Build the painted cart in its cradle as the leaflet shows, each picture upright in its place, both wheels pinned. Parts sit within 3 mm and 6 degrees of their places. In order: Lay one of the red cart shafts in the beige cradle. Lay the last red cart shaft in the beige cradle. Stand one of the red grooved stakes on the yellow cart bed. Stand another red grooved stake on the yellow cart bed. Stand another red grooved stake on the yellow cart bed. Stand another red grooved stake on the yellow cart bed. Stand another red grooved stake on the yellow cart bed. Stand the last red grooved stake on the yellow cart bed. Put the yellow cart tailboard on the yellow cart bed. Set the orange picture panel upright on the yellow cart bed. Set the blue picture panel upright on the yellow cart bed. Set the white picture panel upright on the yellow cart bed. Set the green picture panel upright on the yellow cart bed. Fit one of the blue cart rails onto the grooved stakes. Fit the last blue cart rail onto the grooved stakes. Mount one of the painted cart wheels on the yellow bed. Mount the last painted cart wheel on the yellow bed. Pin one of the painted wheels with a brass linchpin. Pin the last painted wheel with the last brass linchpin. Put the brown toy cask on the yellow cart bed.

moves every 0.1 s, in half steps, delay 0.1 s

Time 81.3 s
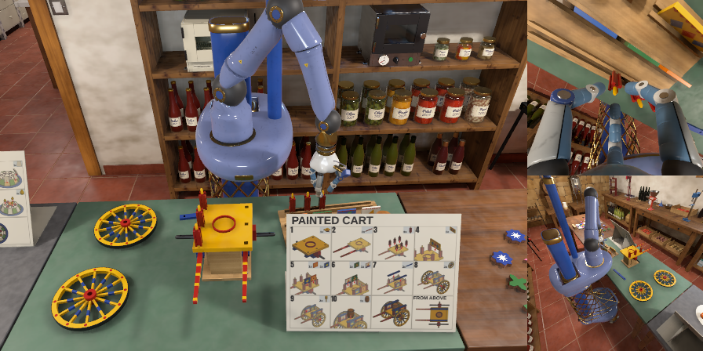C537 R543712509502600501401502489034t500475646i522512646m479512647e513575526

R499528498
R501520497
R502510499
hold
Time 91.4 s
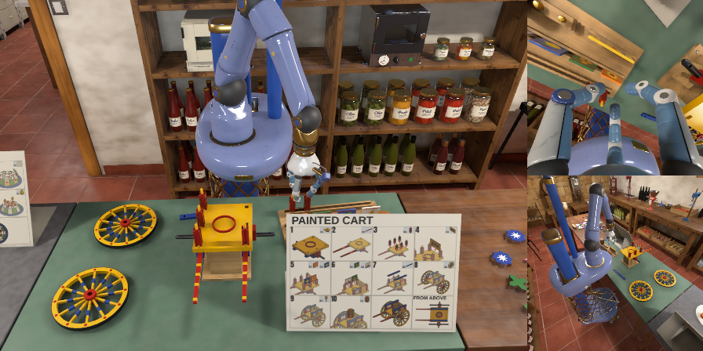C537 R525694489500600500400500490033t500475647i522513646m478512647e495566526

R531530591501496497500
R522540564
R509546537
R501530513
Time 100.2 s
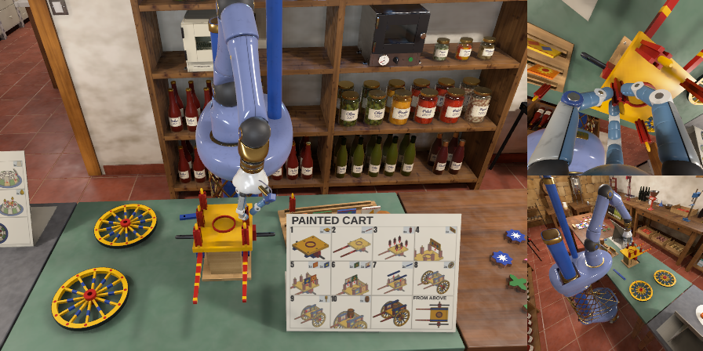C537 R485686457491600502401491493020t500486644i519510646m484508646e480568514

Rt500490502i504503501
Rt500495501i500500501m498502500
R500486500
R502460503i499500500m500501500
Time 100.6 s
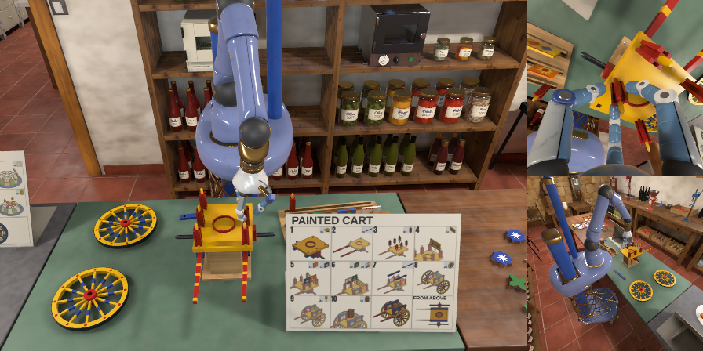C537 R485685457491600502401491493033t500476646i522512647m478512647e480567515

R513450520t500499500
R530462547501498497500
R545480571500498496500
R551494581501498494500
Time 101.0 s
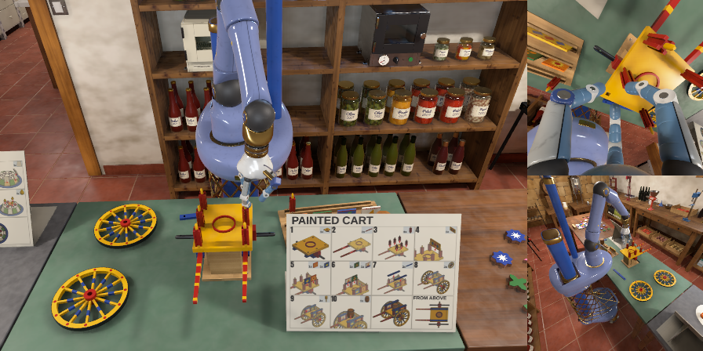C537 R492677468493600501401493492034t500475646i522513647m478512647e479562526

R555508584501498494500
R555524581501498494500
R554538579501498494500
R553546580501498494500
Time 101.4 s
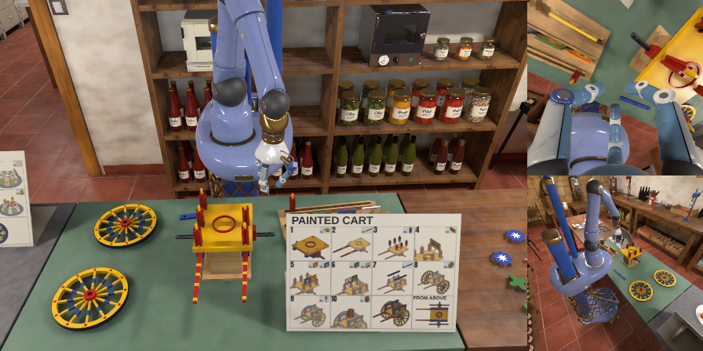C537 R503681483496600501401496491034t500475646i522513647m478512647e480560533

R549550578501498494500
R547554575500498493500
R543558568
R538560561500498496500
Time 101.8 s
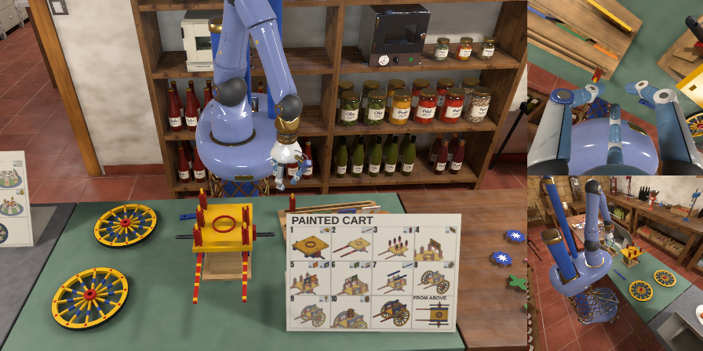C537 R513693499499600501401499490034t500475646i522513647m478512647e487562531

R529558546500498496500
R517554527
R506540510
hold
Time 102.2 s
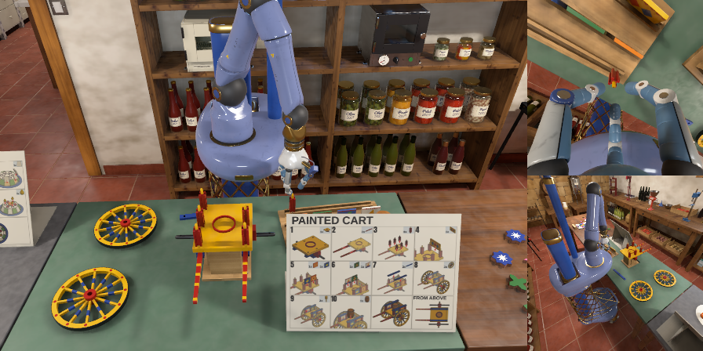C537 R518704505501600500401501489034t500475646i522513647m478512647e496566526

R498502501
hold
hold
R502522499
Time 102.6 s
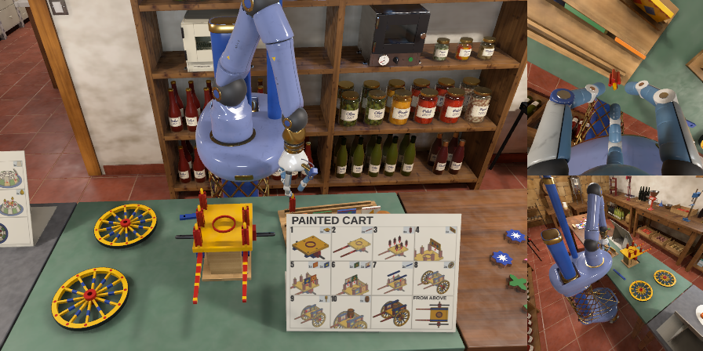C537 R518705505501600500401501489034t500475646i522513647m478512647e496566525

R502542499
R502546499
R501536502
R499526503
